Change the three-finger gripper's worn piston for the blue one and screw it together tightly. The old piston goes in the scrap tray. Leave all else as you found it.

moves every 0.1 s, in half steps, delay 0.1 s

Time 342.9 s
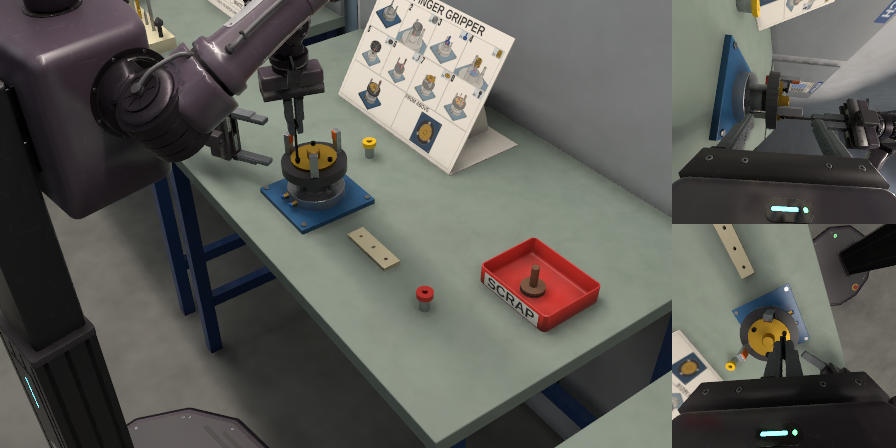C539 R473699561500600500400500498005e498597498 L458716579589500454500400500086e348655619

R494500500501616502500e513526502
R496500499502616499500
R496500501502616499500
R497500503500616500500
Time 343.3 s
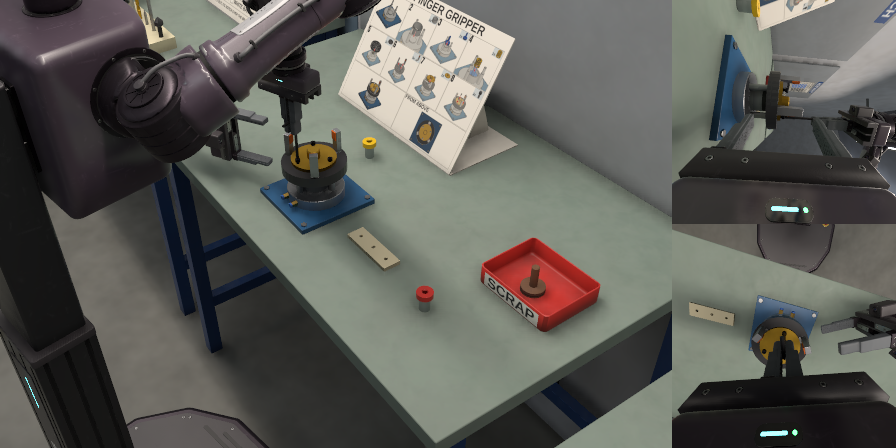C539 R472699561500600500435500576005e502602498 L458716579589500454500400500086e348655619

R497500503500616500500e498508509
R499500502500616500500e494498508
R501500502502616499500e497502505
R501498502502616499500e496502507
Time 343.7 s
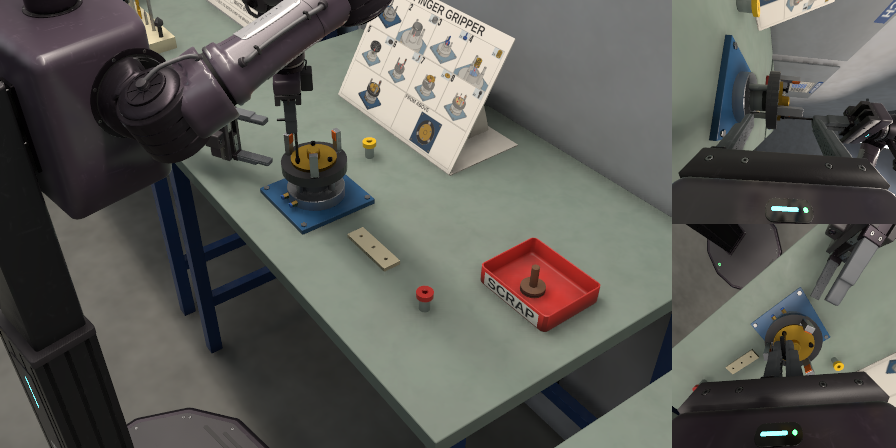C539 R472699562500600500518500598005e502604499 L458716579589500454500400500086e348655619

R503498503500616500500e500506506
R505498503500616500500e498502507
R504498501500616500500e501506504
R504500499502616499500e498498501
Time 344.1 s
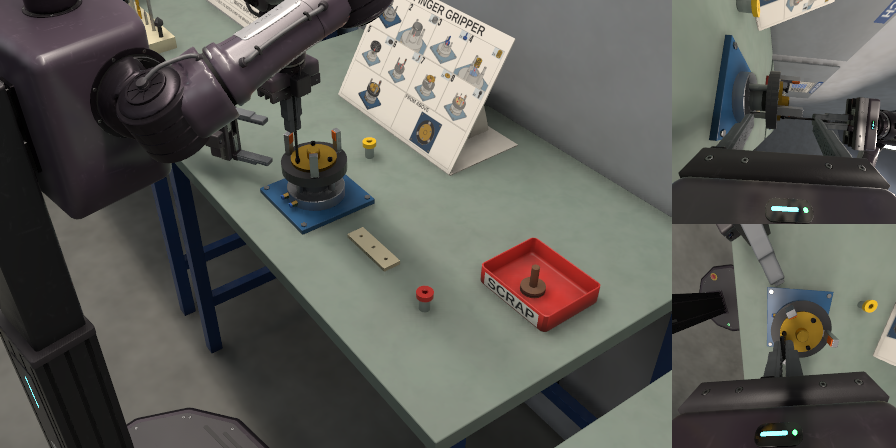C539 R472699563500600500587500549005e502605500 L458716579589500454500400500086e348655619

R506498498502616499500
R505498496500608500500e506516500
R503492497500568500500
R501486498500516500500
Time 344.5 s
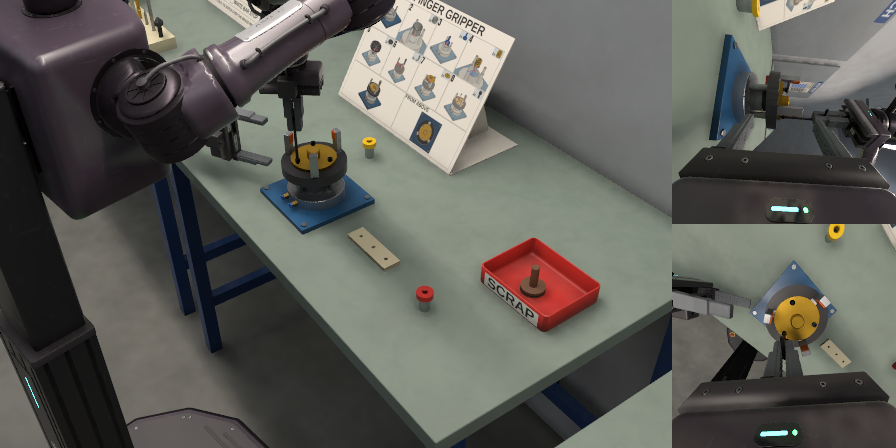C539 R474699564500600500596500470005e502606499 L458716579589500454500400500086e348655619

R497488497502454499500
R493494496502406499500e487476504
R493498496500388500500
R495498495500386500500
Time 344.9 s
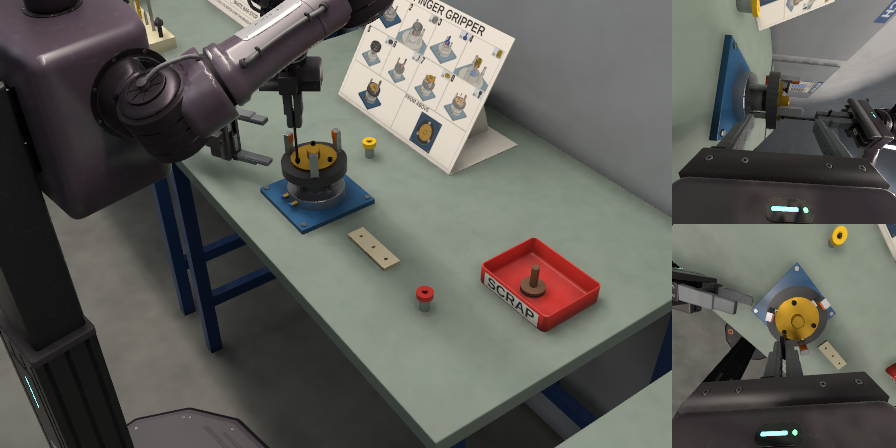C539 R473697564500600500599500513005e500601499 L458716579589500454500400500086e348655619

R496500493500384500500
R498500492500384500500
R497500490500384500500
R497498490500384500500e484474501
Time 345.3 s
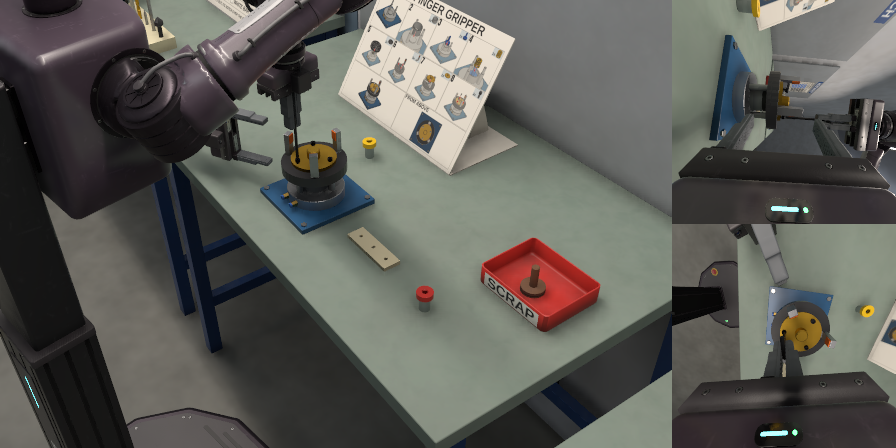C539 R472697563500600500553500585005e498597499 L458716579589500454500400500086e348655619

R498498492500384500500e482470501
R500498492502384499500e482472501
R502498491502384499500e481474499
R504498491500384500500e479476500
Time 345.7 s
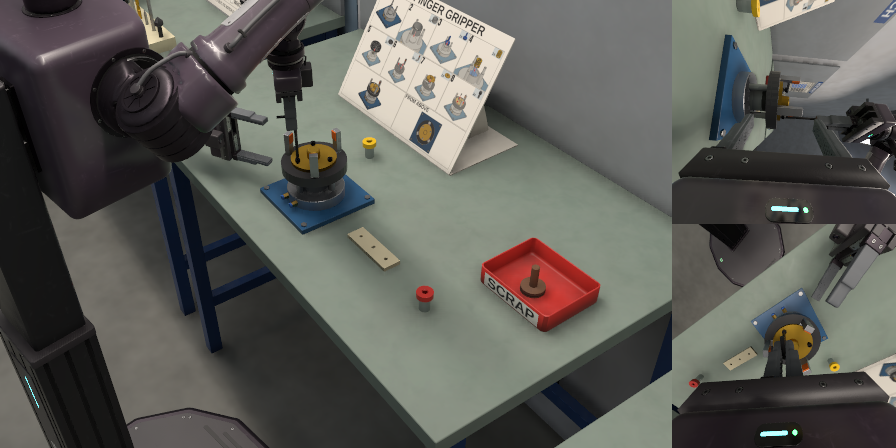C539 R472697562500600500468500595005e494591499 L458716579589500454500400500086e348655619

R504498493500384500500e478476502
R505498495500384500500
R505498495500384500500
R505498495500384500500
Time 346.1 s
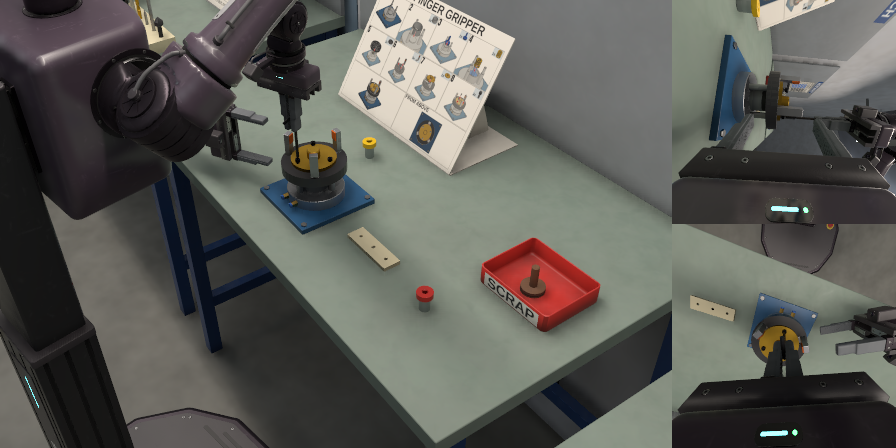C539 R473697561500600500406500535005e489585499 L458716579589500454500400500086e348655619

R506498498500384500500e487488504
R506500498501384502500e499500502
R506500500501384502500e507508502
R504498501500384500500e507510504
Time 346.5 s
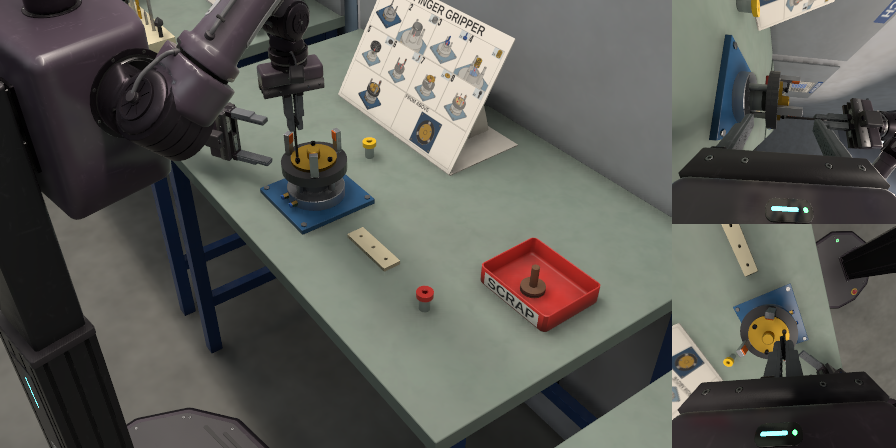C539 R474697561500600500414500450005e488584499 L458716579589500454500400500086e348655619

R502498501500384500500e505510505
R501498502500384500500e502506506
R501498502500384500500e502506508
R499500502500392500500
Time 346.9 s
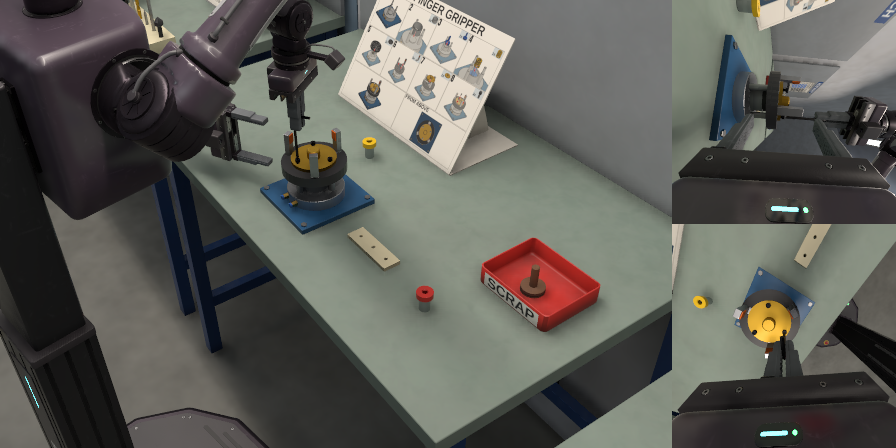C539 R475697562500600500484500401005e489585499 L458716579589500454500400500086e348655619

R500502500500432500500
R499502498500476500500
R501506496
R501508498
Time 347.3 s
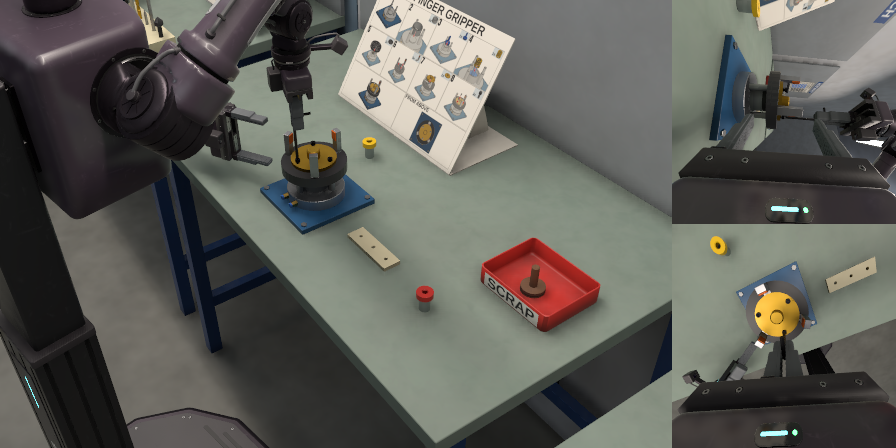C539 R474697563500600499525499403005e487584500 L458716579589500454500400500086e348655619

R499506498502500499500
hold
hold
hold
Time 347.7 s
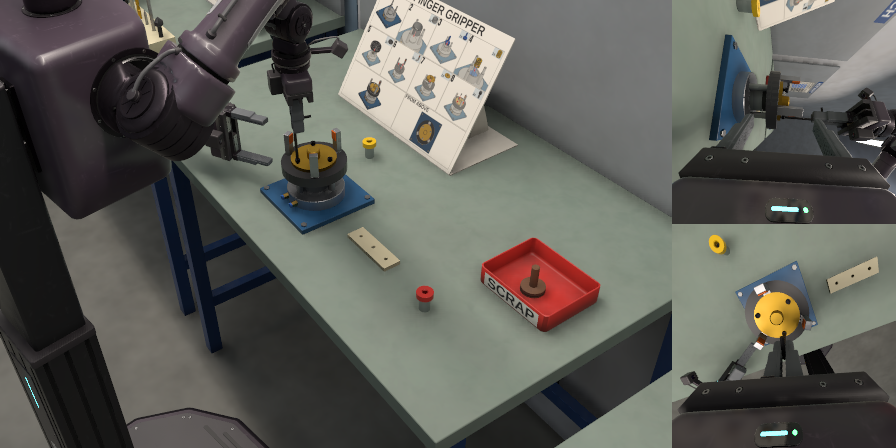C539 R475699563500600500525500403005e488585501 L458716579589500454500400500086e348655619

hold
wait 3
R501498496500548500500
R500498494502598499500
R500498492502616501500
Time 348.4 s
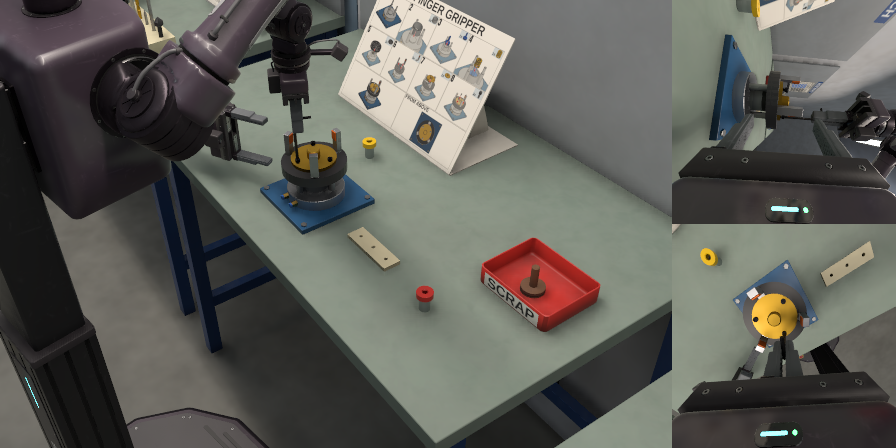C539 R475699562501600499489499401005e490587500 L458716579589500454500400500086e348655619

R498498492502616501500
R496498493502616501500
R496498495500616500500
R495500495500616500500
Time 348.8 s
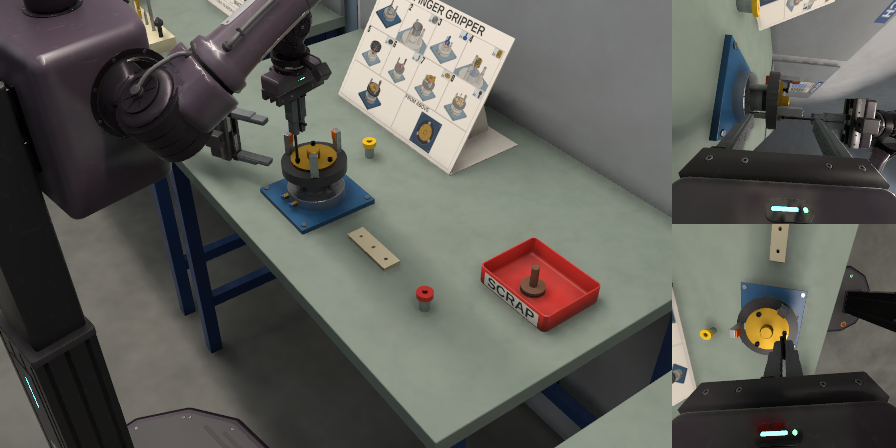C539 R474699561500600499416500446005e497594498 L458716579589500454500400500086e348655619

R495500495502616499500e516526499
R493500498502616499500
R494500500502616501500
R494500500502616499500
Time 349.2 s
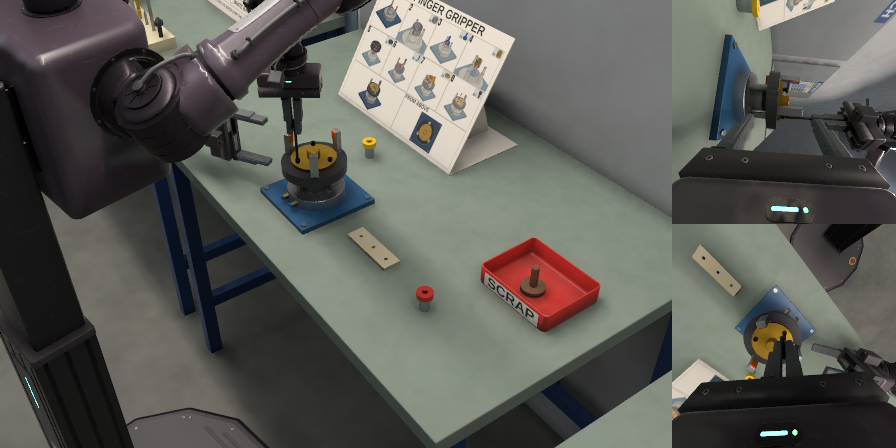C539 R473699561500600499405500531005e500600498 L458716579589500454500400500086e348655619

R494500502502616499500e509524504
R497500503502616499500
R497500503502616499500e503510503
R499500502502616499500e497500505
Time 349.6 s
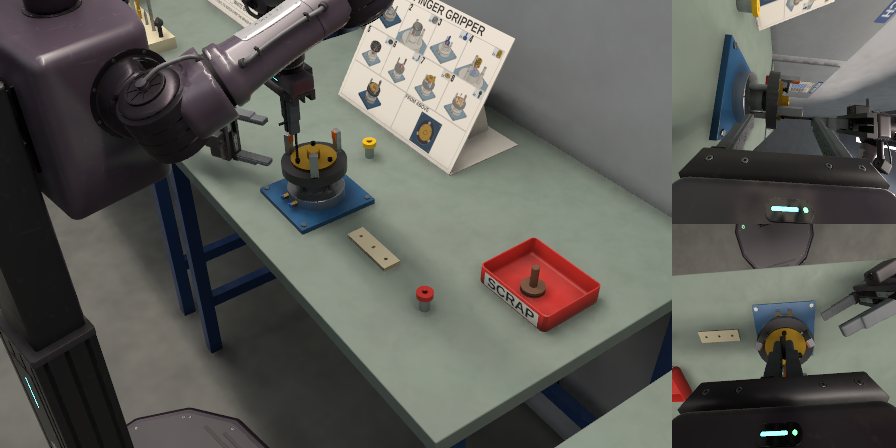C539 R472699562500600499463500593005e502604499 L458716579589500454500400500086e348655619

R499500504502616499500e498504507
R501500504502616499500e498502507
R501500504502616499500e498504507
R503500503502616499500e497500505
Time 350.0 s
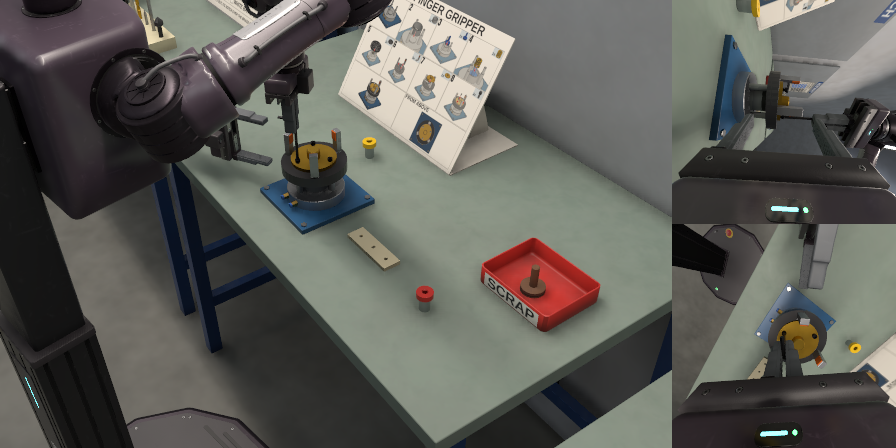C539 R472699563500600500549500587005e501604500 L458716579589500454500400500086e348655619

R503500503502616499500e501504502
R504498501502616501500e498500501
R504498501502616501500
R504498499502616499500
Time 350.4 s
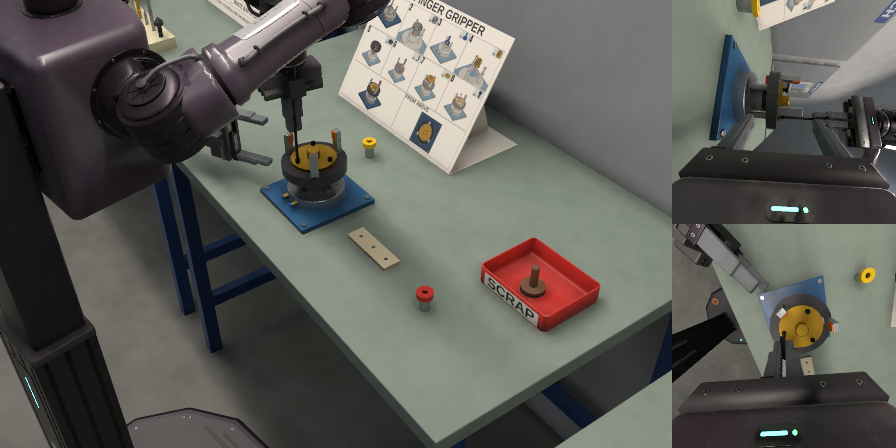C539 R473699564500600500598500518005e502605500 L458716579589500454500400500086e348655619

R506498498502608499500
R504492499502568501500
R501486498502516501500
R498488499502454499500
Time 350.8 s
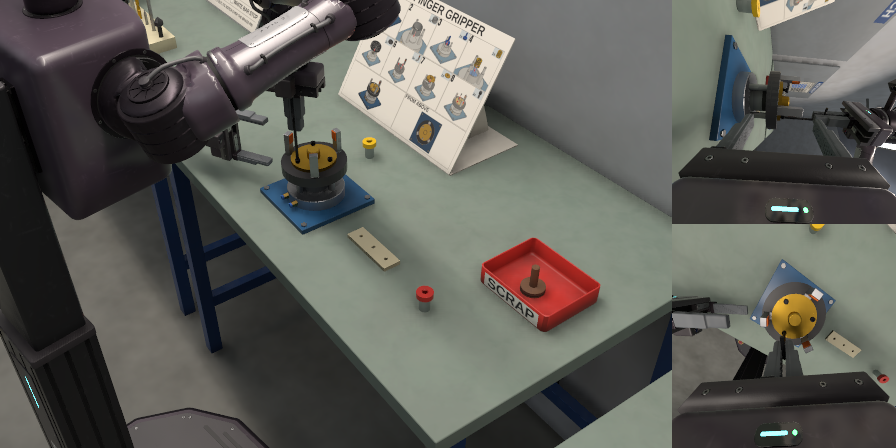C539 R474698564500600500595500468005e504609499 L458716579589500454500400500086e348655619

R493496498499408498500e488478508
R493498496499388498500
R495498495500384500500e487474504
R496498493500384500500
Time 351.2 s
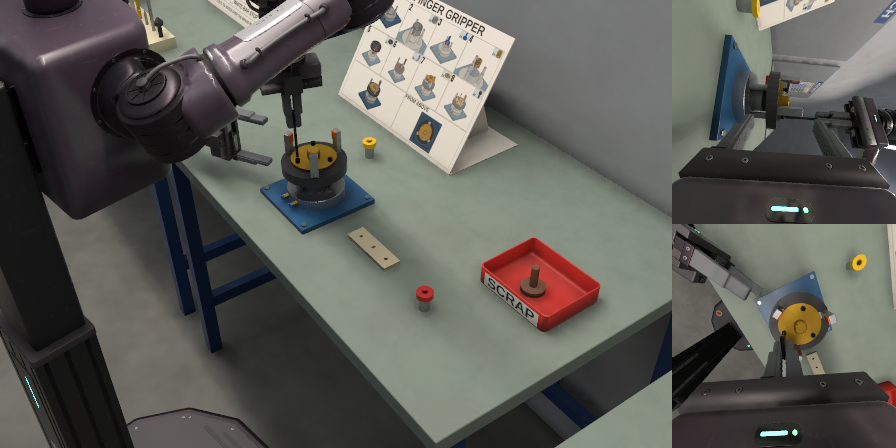C539 R472697564500600500590500544005e501603499 L458716579589500454500400500086e348655619

R495498491500384500500
R497498490500384500500e486474502
R497498490500384500500e484470501
R498500492500384500500e484474501
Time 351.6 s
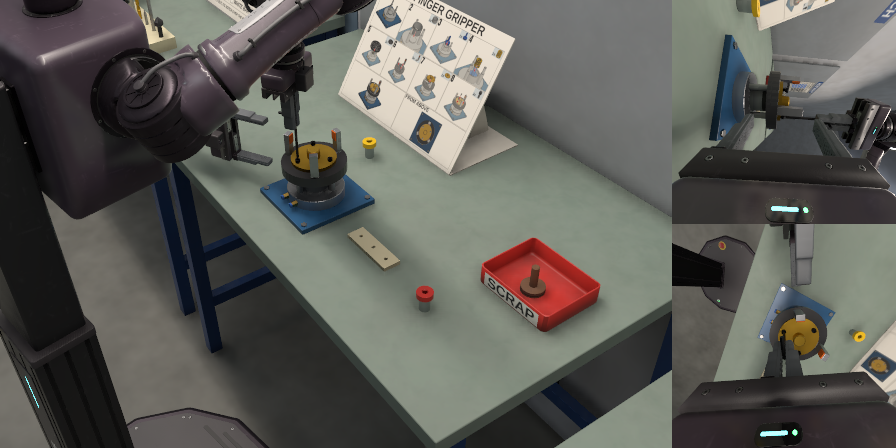C539 R472697563500600500522500597005e498597499 L458716579589500454500400500086e348655619

R500500492500384500500e484476501
R502498491500384500500e483474499
R502498491500384500500e483474499
R504498493500384500500e482474501
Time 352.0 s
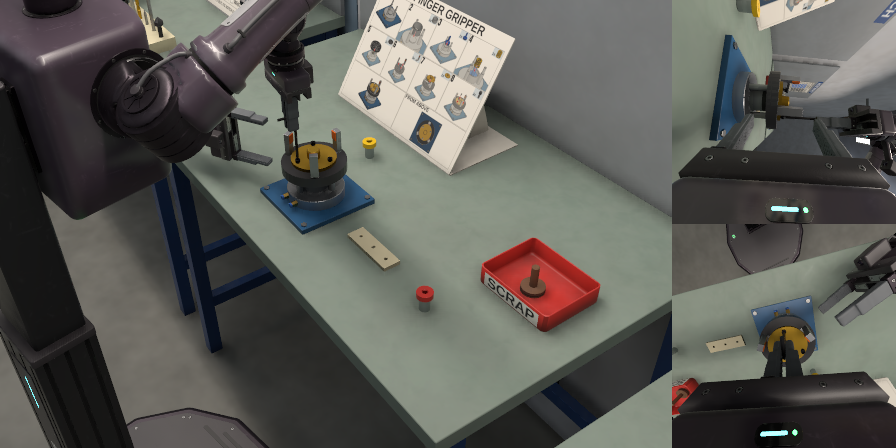C539 R472697561500600500439501579005e494591499 L458716579589500454500400500086e348655619

R505498495500384500500
R505498495501384502500
R505498496501384502500e474474503
R505498496502384499500
